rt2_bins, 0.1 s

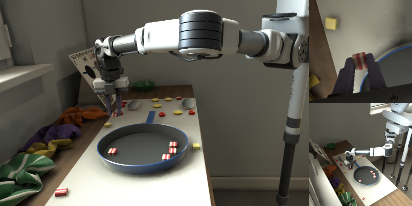R 785 7 93, 0 0 -100, -100 -10 0, 21. Base. Camera 538 806 391, 12 -94 -31, -99 -11 -6

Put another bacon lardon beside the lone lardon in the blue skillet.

0 123 147 126 128 128 124 212 128 128 128
